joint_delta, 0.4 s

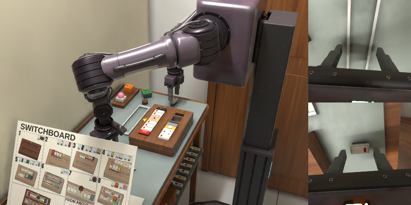R joints 71 63 -113 113 -55 -23 141, 331 -265 73, 0 0 -100, -10 -100 0, 58. L joints 80 41 -122 95 -52 -10 -54, 419 213 56, -1 0 -100, 29 96 0, 74. Torso joints 848. Base. Camera -171 1081 935, 35 -77 -53, -91 -40 -1

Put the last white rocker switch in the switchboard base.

R497497500499502498500500
